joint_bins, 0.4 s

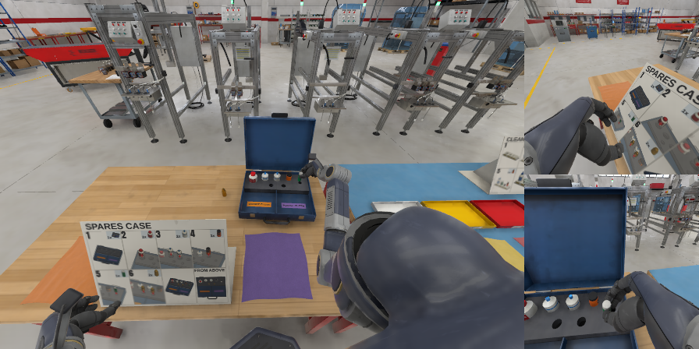R joints 55 28 -8 79 29 -59 19, 530 -542 138, 53 30 -80, 55 -83 6, 9, tips 14 34 124, 23 59 125, 6 57 125, -10 43 56, -22 42 50. L joints 12 -16 -15 143 -19 -79 64, 380 215 208, 47 -33 -82, -57 -82 0, 39, tips 15 -20 124, 24 -74 126, 6 -74 125, -10 -40 66, -22 -39 59. Torso joints 636. Base. Head -32 42. Camera 103 -46 704, 63 -39 -67, -53 -85 0

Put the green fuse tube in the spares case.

127 147 130 85 139 148 112 0 128 128 128 128 128 128 128 128 128 128 128 128 128 128 128 128 128 128 128 128 128 128 103 128 128 128 128 128 128 128 128 128 128 128 128 128 128 128 128 128 128 128 128 128
